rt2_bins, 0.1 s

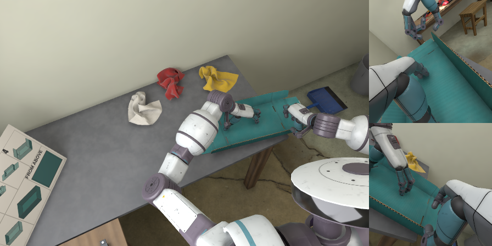R 597 -270 823, 14 0 -99, 99 -3 14, 28, tips 24 25 137, 24 93 140, 8 54 97. L 693 -82 756, 1 -1 -100, 2 100 -1, 119, tips 21 20 148, 30 -135 150, 6 -139 149. Base. Camera 47 354 2007, 51 -12 -85, -29 -96 -4

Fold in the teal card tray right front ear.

0 128 128 128 128 128 128 70 127 120 129 129 136 128 127 156 144 128 128 128 128 128 128 0 128 128 128 128 128 128 128 128 128 128 128 128
